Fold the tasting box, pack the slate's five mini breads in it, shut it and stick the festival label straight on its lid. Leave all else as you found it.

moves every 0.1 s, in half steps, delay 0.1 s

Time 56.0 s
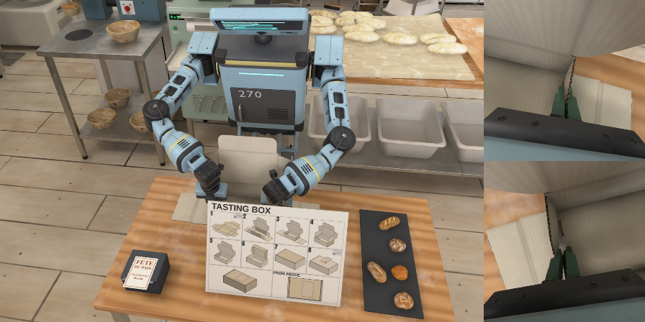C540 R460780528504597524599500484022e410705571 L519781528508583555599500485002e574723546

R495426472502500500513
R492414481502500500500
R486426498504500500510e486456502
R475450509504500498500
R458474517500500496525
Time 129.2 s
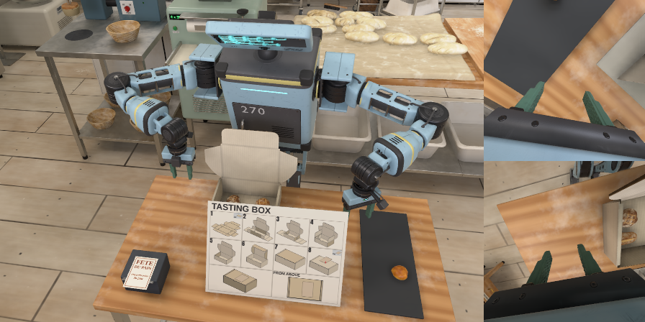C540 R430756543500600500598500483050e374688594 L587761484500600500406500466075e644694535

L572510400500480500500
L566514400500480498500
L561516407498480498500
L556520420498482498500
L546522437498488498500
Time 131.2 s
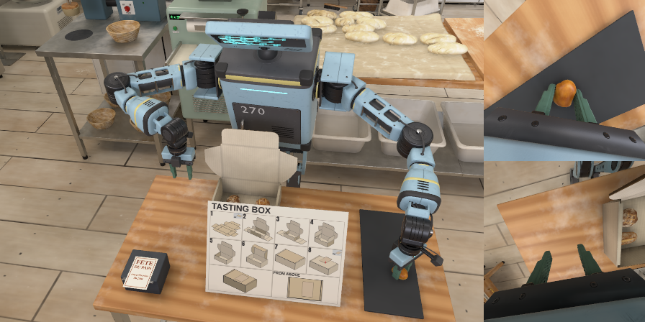C540 R430756543500600500598500483050e374687594 L612784450501600500417500445036e629704521

L500496500
L500474498
L496450501500498500500
L482430522500494500500
L465424547502488500500
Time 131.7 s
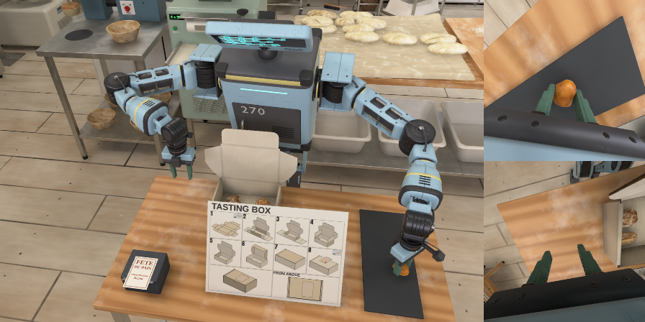C540 R430756543500600500598500483050e374687594 L611774451501600500418500443036e632700523

L448436573502484500500
L435454594504482501500
L431468607504482501500e538478541
L432476611504482499500e530480534
L425482605504482499500
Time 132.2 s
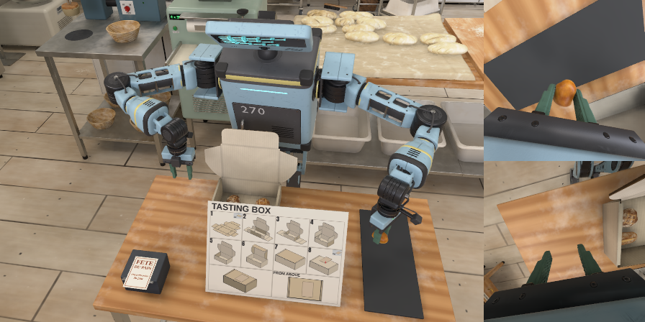C540 R430756543500600500598500483050e374687594 L595762476501600501428502431036e643694533

L412488593504480499500
L396494576504480501500
L386498560504480501500
L380502549504480499500
L375502546504482499500e423518429
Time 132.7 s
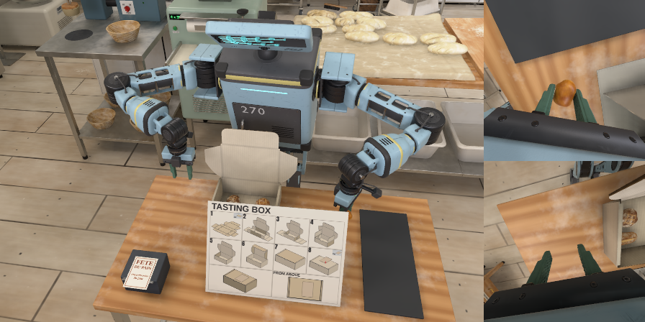C540 R430756543500600500598500483050e374687594 L567760495501600504442504419036e635697526

L374502544504482499500
L376500543504482499500
L377502547504482499500
L380500549502480500500e392520448
L381498553502480500500e386516455
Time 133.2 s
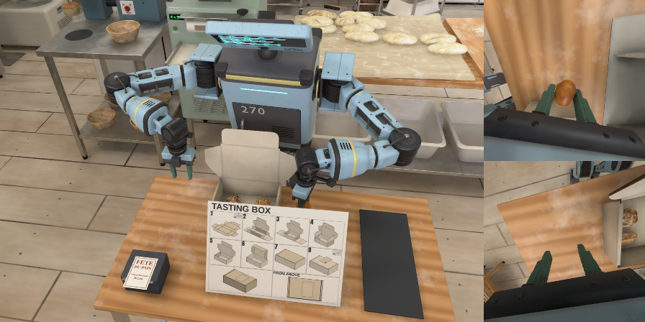C540 R430756543500600500598500483050e374687594 L533760507502600507457507410036e609703509

L381498553502482500500e379516463
L381500553503482497500
L384502550503480497500
L392512548502480500500
L405526545500482500500
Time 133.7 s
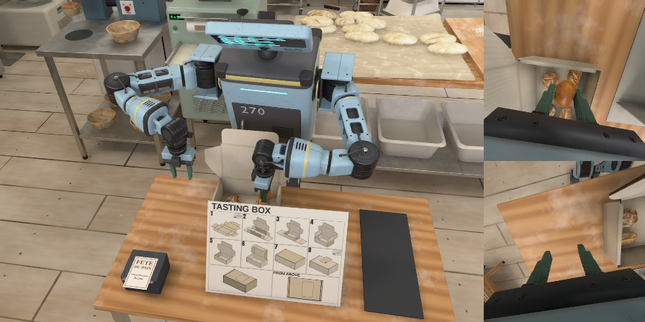C540 R430756543500600500598500483050e374687594 L502761521503600509474510404036e577708502

L426534535502488500500
L445532522502492500500
L472520510
hold
hold
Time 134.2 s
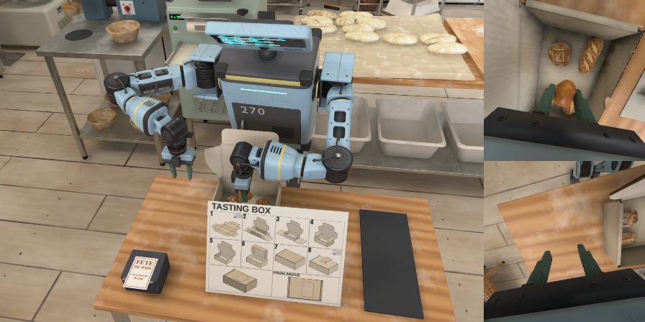C540 R430756543500600500598500483050e374688594 L490767526503599511481511403036e564713505

hold
R506494499498510498500 L501538504
R511486495497522497500 L502574508e503530512
R519478494497534495500 L504582507
R523472495497540495495 L503566503498500502518
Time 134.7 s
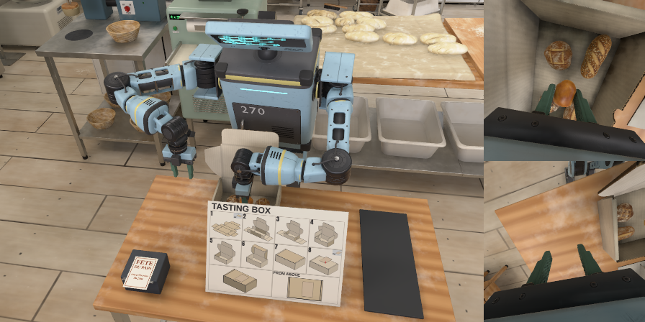C540 R432753542502600498595497468050e374687594 L490779527503599511480511403036e564718507

R523472495498546492500 L503540503
R523470493498550490500 L502508502
R523470493498550490500 L500468498
R523470493498550490495 L497436495
R525468492500552490500 L498404490
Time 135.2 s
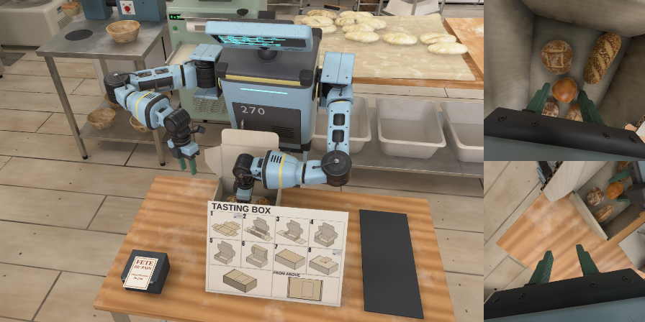C540 R439745541508599493571490430040e374685593 L490778527502599510480510403054e565718506

R527468492500552490500e504484489 L503386487498500502497
R527470492499550488500 L527386482496502509507
R525470491501550487495 L553396478495504513490e575444479
R525468491503552487500 L577408477494506518500e601450486
R524468489501552487495 L589416474492506518485
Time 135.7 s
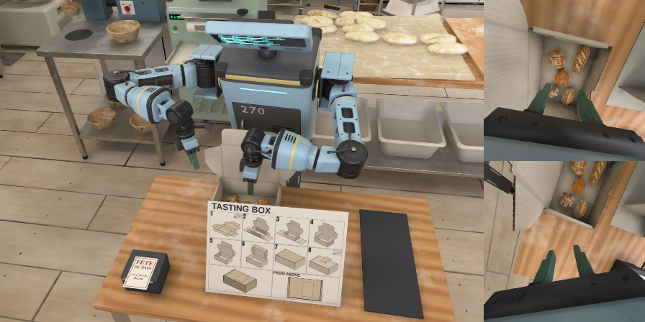C540 R445736538515598489528485405035e375682590 L500749522492600506477504403051e579703501

R525472492503550487500 L596424473492504518500
R523470493503548487500 L600428472492504518479
R521474493503544487500 L600438472491504516500
R519476494503538487500e502486498 L597450475493502514500
R517480494504530489500 L579464479494502511500
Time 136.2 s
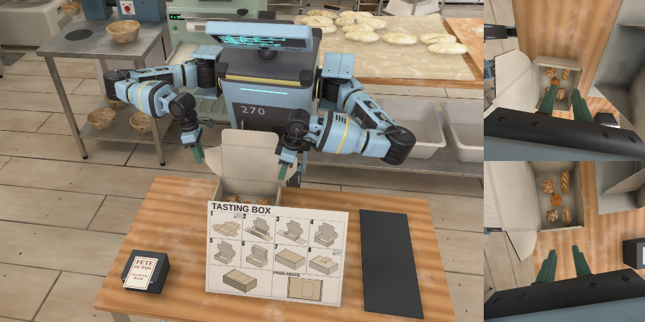C540 R451729536521596484485487402030e376679588 L526731515476597498474491404030e614695510

R514484497503522493500 L560478485496502509500
R508490498501512496500 L533490491
hold
R498500498
hold
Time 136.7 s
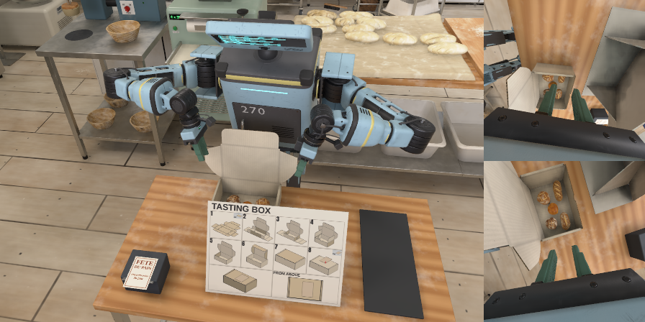C540 R453727536523596483474489404030e377678587 L534728513472596496474489404030e625694516

B499500500
B491497503
B478491508
B464485513
B454481516
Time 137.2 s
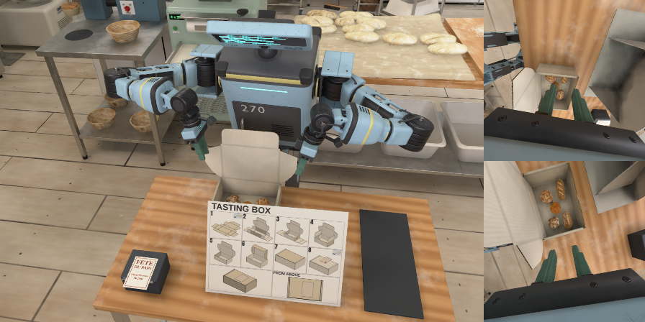C540 R454727542523596484476489403030e376678593 L536728521472596496476489404030e626694527

B451480517
B455481515
B466485512
B480492507
hold
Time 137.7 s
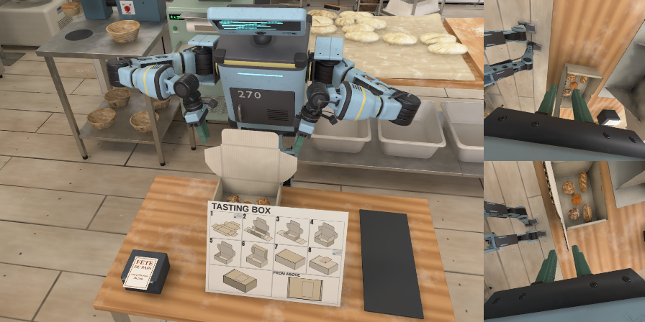C540 R454727564524596484481489403030e374678609 L536727547473596494481488403030e627694555

hold
hold
hold
hold
hold
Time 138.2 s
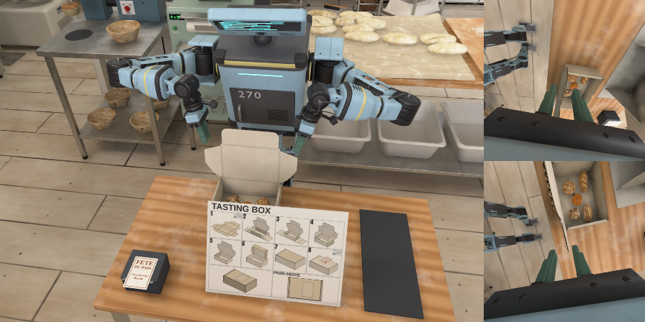C540 R454727562524596484481489402030e374678608 L537728545472596494481489403030e627694554

hold
hold
hold
hold
R500530486506500499496 L487528492506498499496
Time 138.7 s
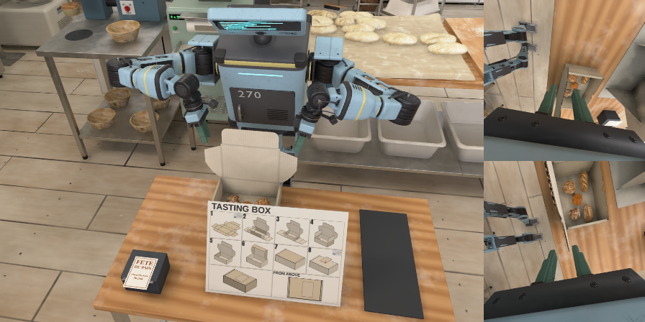C540 R454727562524596484481489402030e374678609 L537728546472596494481489403030e627694554

R502558471512500498486 L475556483512498498486
R506568473 L474564486
R510556484502500500491 L481552495504500499491
R510536497500496500500 L490532501500504500500
R506518497500490500495 L494516499500510498495
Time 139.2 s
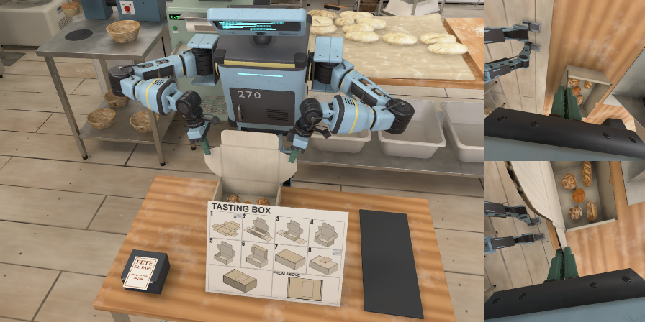C540 R456741558525596490482495402004e377685603 L532741543473596500480495402004e622701552

R503508490500476502500 L495510491500524498500
R504506483500458502500e511498480 L492510487500542498500
R507506477501440504500e519496467 L487510482499560496500
R510506474501426504500e526500458 L483510478501574494500
R514506472503416504500e537502446 L476508477499582494500
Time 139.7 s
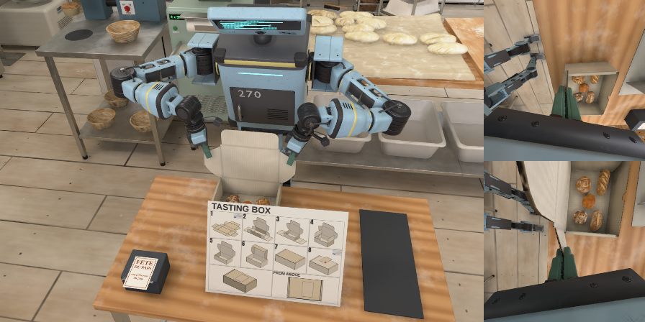C540 R456741553524597501525495403002e380684597 L530740539478597510441495420002e616701548

R518506471501412506500 L472508478497586494500
R523506474499412506500 L471508480497588494500
R525506478499412506500 L469508484497588494500e431492470
R528506484499410506500 L466508491497588494500e431490474
R529506488497410507500 L467508495495586497500e432492478
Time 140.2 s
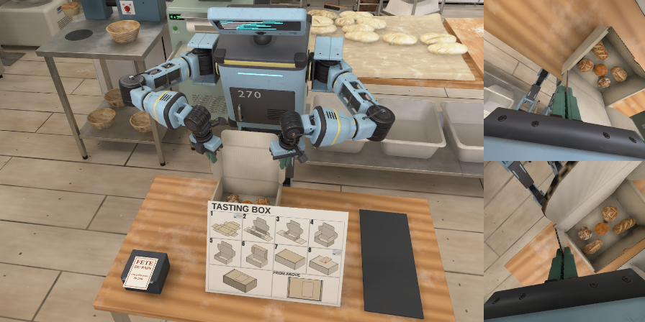C540 R462741546512598519588499452002e393684582 L523740535496598522401499489002e599699540

R527508492499418504500 L468508501495580497500e441482480
R526508496499426504500 L472510504497572496500e449472485
R520508499499438504500 L479510505495558497500e462470489
R512508500496452503500 L484508504496544499500e475468494
R504508501498474500500 L490510501498526500500e487480496
